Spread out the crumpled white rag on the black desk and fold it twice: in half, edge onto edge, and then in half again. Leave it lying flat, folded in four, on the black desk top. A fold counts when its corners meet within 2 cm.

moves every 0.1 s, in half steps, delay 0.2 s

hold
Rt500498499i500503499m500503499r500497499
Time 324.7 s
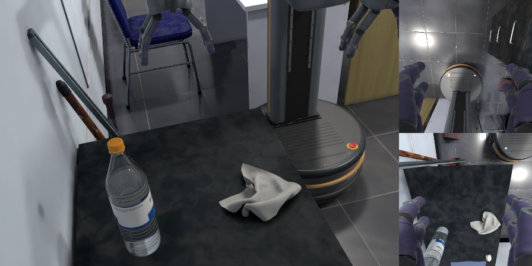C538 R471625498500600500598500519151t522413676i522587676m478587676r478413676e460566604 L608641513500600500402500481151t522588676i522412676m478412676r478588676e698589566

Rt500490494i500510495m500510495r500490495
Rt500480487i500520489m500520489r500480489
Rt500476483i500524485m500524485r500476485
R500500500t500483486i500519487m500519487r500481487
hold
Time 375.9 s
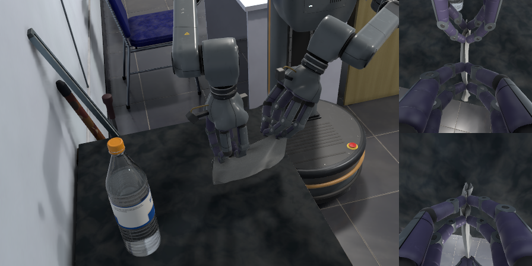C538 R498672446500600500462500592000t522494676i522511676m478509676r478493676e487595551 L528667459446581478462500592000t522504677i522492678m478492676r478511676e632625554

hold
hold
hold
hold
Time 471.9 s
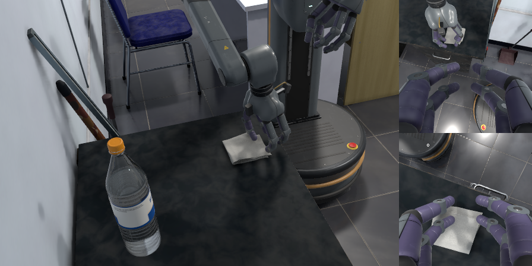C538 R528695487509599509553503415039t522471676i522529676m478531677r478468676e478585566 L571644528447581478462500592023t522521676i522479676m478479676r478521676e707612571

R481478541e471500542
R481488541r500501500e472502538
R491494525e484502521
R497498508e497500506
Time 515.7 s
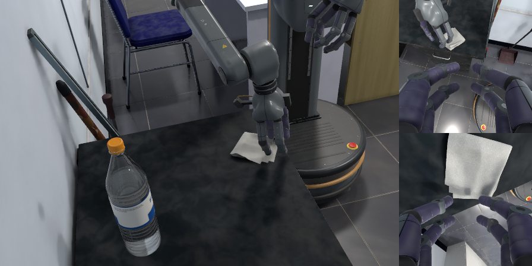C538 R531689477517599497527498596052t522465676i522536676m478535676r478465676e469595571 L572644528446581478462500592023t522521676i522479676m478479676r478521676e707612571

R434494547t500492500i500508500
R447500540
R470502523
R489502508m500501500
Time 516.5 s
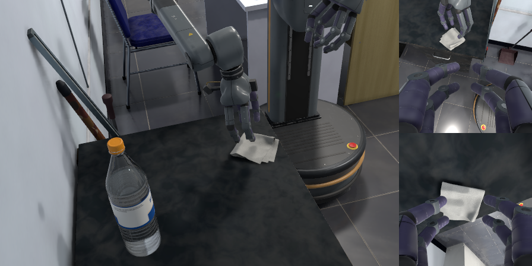C538 R514686489517598498526498596069t522456676i522544676m478544676r478455676e457608586 L572644528446581478462500592023t522521676i522479676m478479676r478521676e707612571

R500498500517600498500
R500500500516598496500
R495504491507572496500
R491510479497540494500
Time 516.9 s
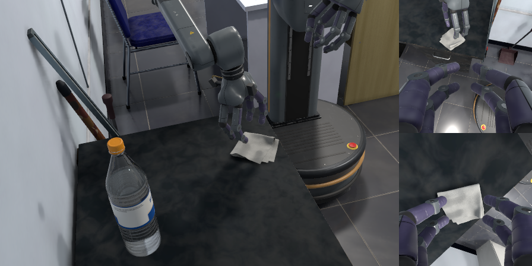C538 R514686489517599498577488563070t522456676i522544676m478544676r478455676e460599586 L572644528446581478462500592023t522521676i522479676m478479676r478521676e707612571

R489512471490524493500
R489514471489520491500
R492516480493512493500
R497516491499504493500
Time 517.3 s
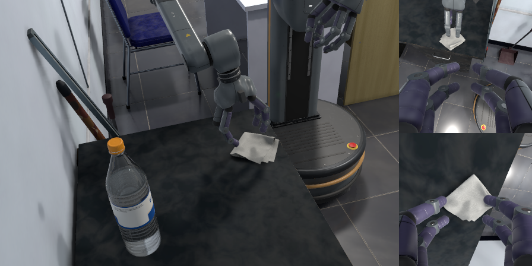C538 R513688485519598491591485538070t522456676i522544676m478544676r478455676e459601587 L571644528447581478462500592023t522521676i522479676m478479676r478521676e707612571

R504516496500500494500
R509518495500500497500
R510516493
R510510493
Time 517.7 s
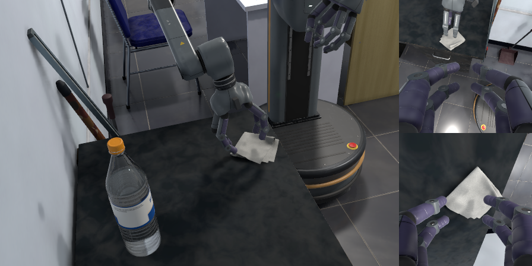C538 R512692482524596488592481533070t522456676i522544676m478544676r478455676e458604586 L571644528447581478462500592023t522521676i522479676m478479676r478521676e707612571

R510504493
R510502493
R510502493
R510500493
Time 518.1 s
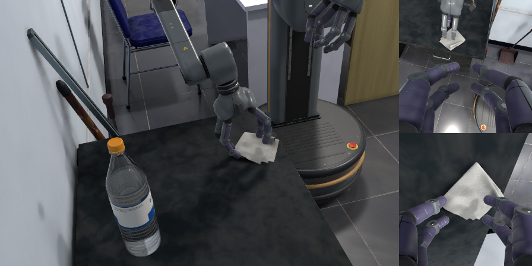C538 R514694481524596488592481533070t522456676i522544676m478544676r478455676e460602583 L571644528447581478462500592023t522521676i522479676m478479676r478521676e707612571

R510500493
R510498493
R507500496
hold
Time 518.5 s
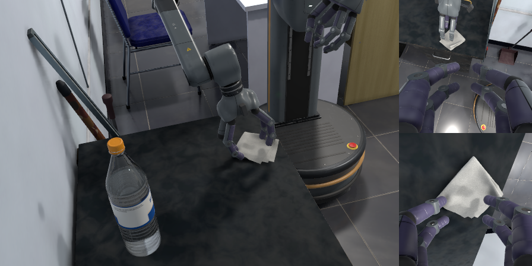C538 R517694479524596488592481533070t522456676i522544676m478544676r478455676e462600581 L571644528447581478462500592023t522521676i522479676m478479676r478521676e707612571

hold
R503506503496500510500
R506514503493500518500
R506514500493500518500
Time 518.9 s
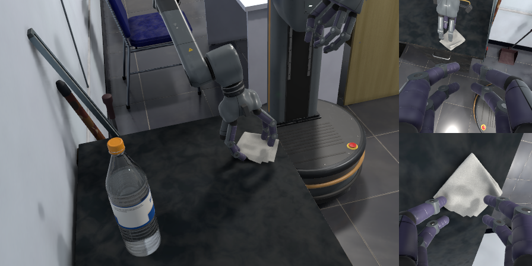C538 R517695478523596487593482533070t522456676i522544676m478544676r478455676e462599580 L571644528447581478462500592023t522521676i522479676m478479676r478521676e707612571

R504514502495500515500
R501510501497500508500
R501506501498500504500t500497500i500502500m500502500r500498500
R501506501
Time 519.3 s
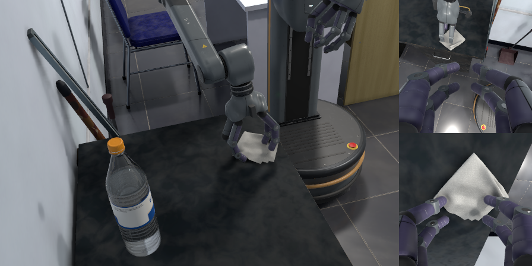C538 R518698479511598483594495534069t522456676i522544676m478544676r478455676e466593578 L571644528447581478462500592023t522521676i522479676m478479676r478521676e707612571

R503506503t500495500i500504500m500504500r500497500
R503504503500500500500t500494500r500497500
R503504503t500493500i500504500m500504500r500497500
R504504502t500493500i500505500m500503500r500497500
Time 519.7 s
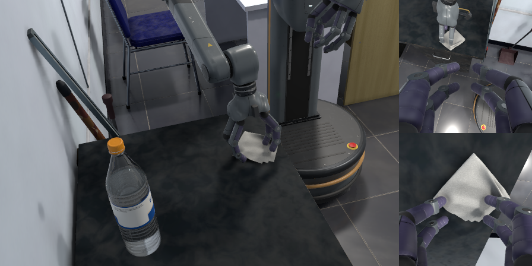C538 R518698479509598482594497534074t522453676i522546676m478547676r478453676e467592577 L571644528447581478462500592023t522521676i522479676m478479676r478521676e707612571

Rt500493500i500507500m500504500r500496500
R504502502t500494500i500507500
Ri500507500
R501502501
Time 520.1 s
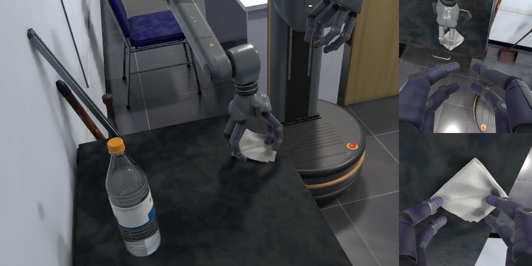C538 R519698479509598482594498534081t522448676i522549676m478550676r478450676e467592577 L571644528447581478462500592023t522521676i522479676m478479676r478521676e707612571

R500502500500500497500
R497498500503500489500t500499501
R494494500507500482500t500502501i500497500m500496500r500504500
R489496497506500483500t500508500i500489500m500490499r500510499
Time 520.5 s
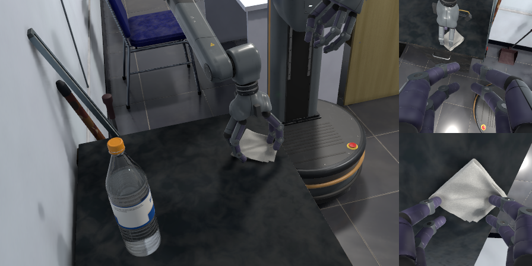C538 R520698479510598483594496534090t522445676i522554676m478552676r478448676e466593578 L571644528446581478462500592023t522521676i522479676m478479676r478521676e707612571

R486500497t500513499i500481499m500483498r500517498
R483502497502500496500t500501500i500501500m500504500r500496500
R479502495t500495500
R475502494t500492501
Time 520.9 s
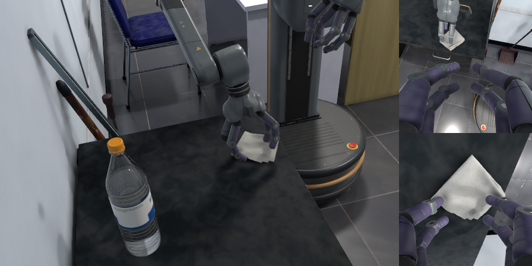C538 R517697479519597486593487533068t522454675i522542675m478540675r478460675e463598580 L571644528447581478462500592023t522521676i522479676m478479676r478521676e707612571

R473502495t500493500
R476502495
R482502495t501494500i500503500m500502500r500498500
R489498497500500500500t501495500m500502500r500498500
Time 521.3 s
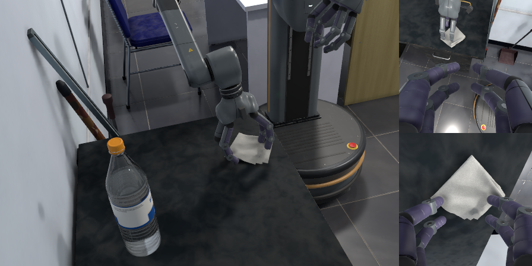C538 R513697478519597486593486533083t522449676i522551676m478551676r478449676e462599581 L571644528446581478462500592023t522521676i522479676m478479676r478521676e707612571

R497490500499500501500i500502500
R501478501498500504500
R503466500498500507500t500502500
R503460500498500507500t499503500
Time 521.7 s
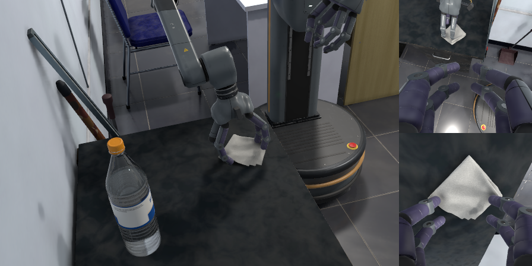C538 R510695477519597485593487533091t523443676i522553676m478553676r478447676e462599582 L571644528447581478462500592023t522521676i522479676m478479676r478521676e707612571

R501460501497500506500e500490508
R501476501t500502500
R500492500
hold
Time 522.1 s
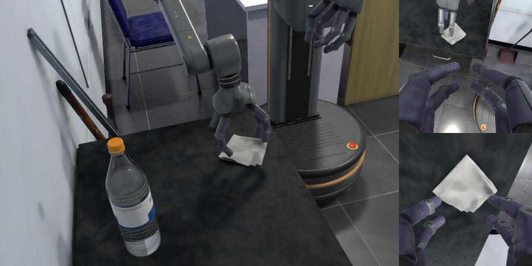C538 R511688477514598484594492534089t522445676i522553676m478553676r478447676e462596583 L571644528446581478462500592023t522521676i522479676m478479676r478521676e707612571

hold
hold
hold
hold
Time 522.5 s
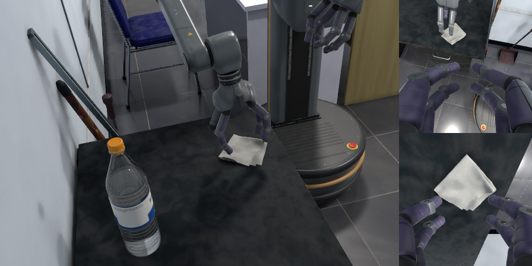C538 R510687477514598484594492534088t522446676i522553676m478553676r478447676e462596583 L571644528447581478462500592023t522521676i522479676m478479676r478521676e707612571

R503500500
hold
R500498500
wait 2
R501500501507542493500t500509500i500492500m500492500r500508500
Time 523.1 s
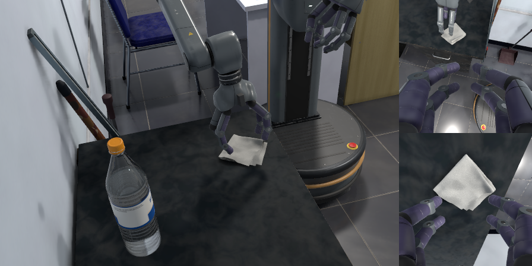C538 R511687477514598483594492534088t522446676i522553676m478553676r478447676e462596583 L571644528447581478462500592023t522521676i522479676m478479676r478521676e707612571

R500500500512582486500t500512500i500488500m500488500r500512500
R485502495507572490500t500512500i500488500m500488500r500512500
R466504491499544496500t500512500i500488500m500488500r500512500
R456506486496532498500t500502500i500498500m500498500r500502500
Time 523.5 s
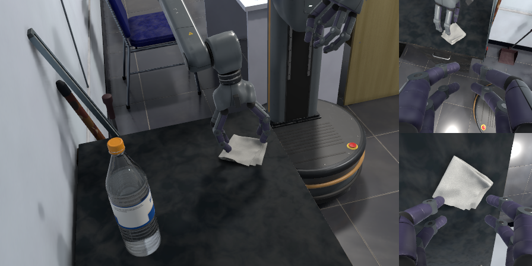C538 R510687477514598483599485496070t522456676i522545676m478545676r478455676e464592583 L571644528447581478462500592023t522521676i522479676m478479676r478521676e707612571

R456506486496530498500t500508499i500488498m500488498r500513498
R459506486496530498500t500502500i500497500m500497500r500503500
R462504486494528500500t500504500i500496500m500496500r500504500
R473504492497518500500t500509498i500487497m500487497r500513497
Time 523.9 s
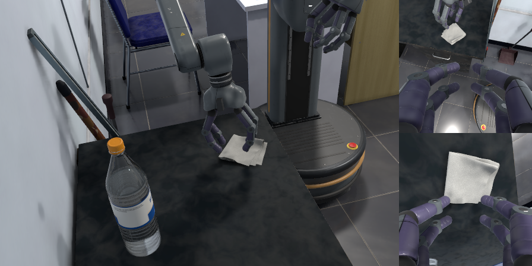C538 R501688474510597478594483471051t522465675i522535675m478534675r478466675e462593585 L571644528447581478462500592023t522521676i522479676m478479676r478521676e707612571

Rt500502500i500498500m500499500r500501500
Rt500507499i500489498m500489498r500511498
Rt500496501i500506502m500506502r500494502
hold
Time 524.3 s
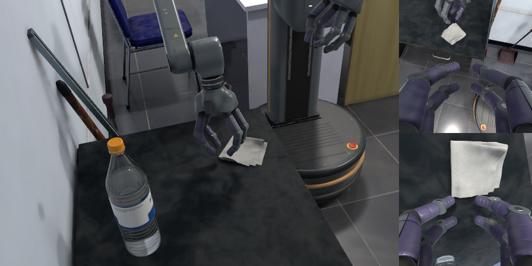C538 R496689473508596475590482461038t522470675i522528674m478528674r478472674e462592586 L571644528447581478462500592023t522521676i522479676m478479676r478521676e707612571

hold
R500508500499500496500t500497501i500505501m500505501r500495501
R501518499496500493500i500503500m500503500r500497500
R506522497496500493500
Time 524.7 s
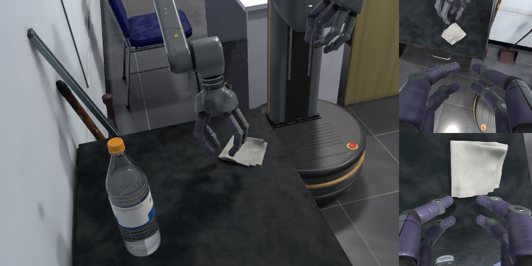C538 R496689472508596475590482461046t522467675i522532676m478532676r478468676e462593586 L571644528447581478462500592023t522521676i522479676m478479676r478521676e707612571

R509520497
R511516495
R511510495
R510506496501500501500
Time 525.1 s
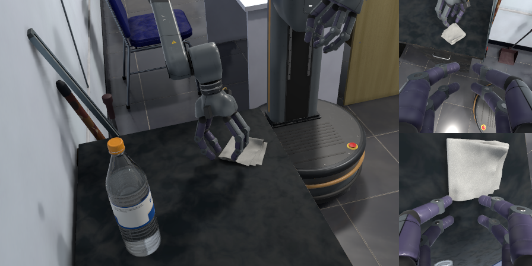C538 R498694472512596473590478462049t522466676i522535676m478534676r478466676e461596585 L571644528447581478462500592023t522521676i522479676m478479676r478521676e707612571

R511502495501500504500e512492483
R513502493503500506500e513488482
R514502495503500506500
R511502495503500506500
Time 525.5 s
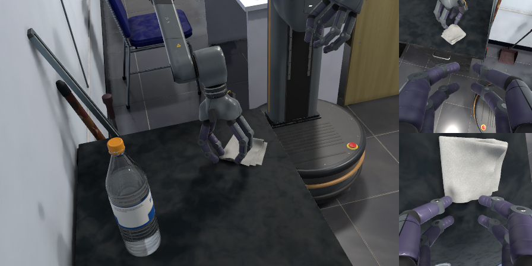C538 R500695470510596474590480461050t522466676i522535676m478535676r478466676e463594582 L571644528447582478462500592023t522521676i522479676m478479676r478521676e707612571

R510502496503500506500
hold
R503498500499500501500
hold
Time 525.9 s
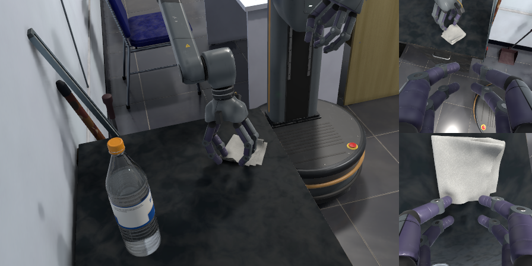C538 R503695469506597476591485461050t522466676i522535676m478535676r478466676e467591578 L571644528447581478462500592023t522521676i522479676m478479676r478521676e707612571

hold
R501506499504500507500
R501510499507500513500
R504510499505500511500
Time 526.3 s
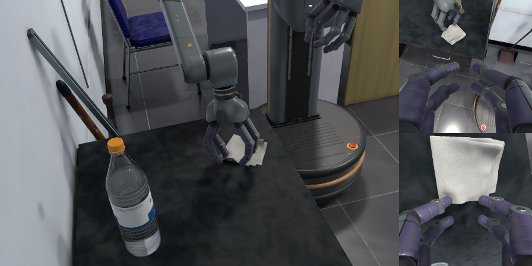C538 R502695469505597476591486461050t522466676i522535676m478535676r478466676e468590577 L571644528447581478462500592023t522521676i522479676m478479676r478521676e707612571

R504508499503500509500
R501506501
R500506500501500504500t500497500i500502500m500502500r500498500
R503506500500496503500
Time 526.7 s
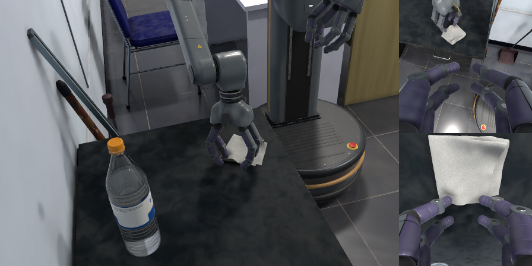C538 R503698469497598480592494461049t522466676i522535676m478535676r478466676e472587572 L571644528447581478462500592023t522521676i522479676m478479676r478521676e707612571

R504504502500492500500t500494500i500503500m500503500r500496500
R504504502500492500500t500494500i500503500m500503500
R504504502500492500500t500493500i500504500m500504500r500496500
R507504502500492500500t500493500i500504500r500497500
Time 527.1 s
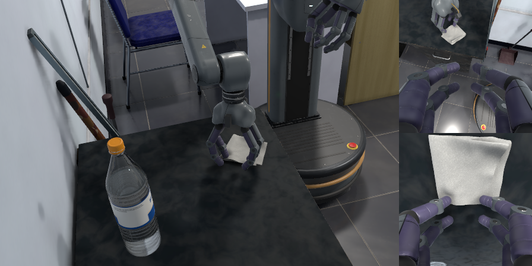C538 R504698469496598480593496464054t522463676i522537676m478537676r478463676e473586572 L572644528447581478462500592023t522521676i522479676m478479676r478521676e707612571

R507504502500490500500t499493500i500506500m500504500r500496500
R506504503500492500500t499494500i500506500
R504502502500494500500t500495501
R501502501
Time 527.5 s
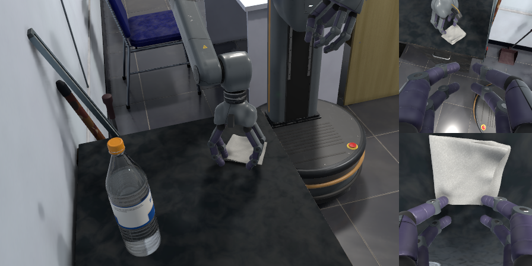C538 R505698469497598480595497470064t522457675i522541676m478541676r478459676e473587572 L571644528446581478462500592023t522521676i522479676m478479676r478521676e707612571

R500502500500498500500t500498501i500501501m500499500r500502500
R503500500501498507500t500504500i500494500m500493499r500507499
R503496500504500516500t500506500i500491499m500490499r500510499
R504492499504500516500t500504499i500494499m500495499r500505499
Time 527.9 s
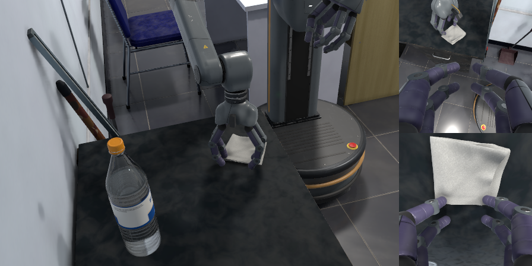C538 R506698469497598480596497472067t522456676i522542676m478542676r478458676e473587571 L571644528447581478462500592023t522521676i522479676m478479676r478521676e707612571

R504488499504500513500t500499500i500502500m500503500r500496500
R500480500500500503500t500496500i500508501m500509501r500491501
R497470500499500493500i500508501r500492501
R497460503497500489500
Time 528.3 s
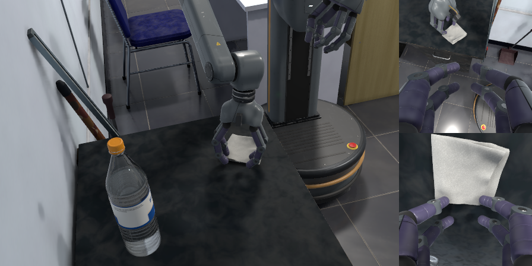C538 R506696469487598483596508472059t522459675i522537675m478537675r478463675e479581568 L571644528447581478462500592023t522521676i522479676m478479676r478521676e707612571

R493454501497500489500r500498500
R469458497499500493500m500501500
R449468490
R462482492
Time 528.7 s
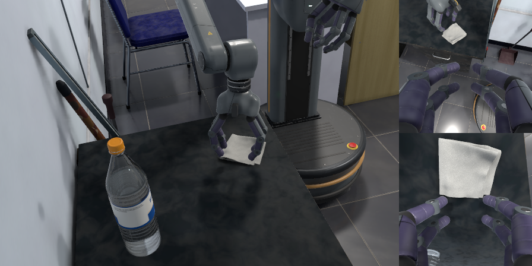C538 R505687470494598481596500472067t522457676i522543676m478543676r478457676e473583575 L571644528446581478462500592023t522521676i522479676m478479676r478521676e707612571

R486496497
hold
hold
R490508513496508490500t500504500i500496500m500496500r500504500
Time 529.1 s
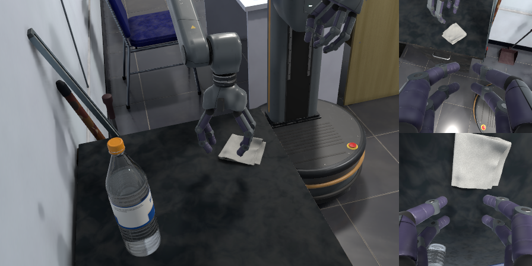C538 R498684468495598481596500472067t522457676i522543676m478543676r478457676e472584576 L571644528447581478462500592023t522521676i522479676m478479676r478521676e707612571

R480520525492514480500t500512500i500488500m500488500r500512500e445550553
R477526531489516474500i500488500m500488500r500512500e439560564
R480524528492516474500t500512500i500488500m500488500r500512500e455548554
R491512517497510486500t500511500i500488500m500488500r500512500e478524529
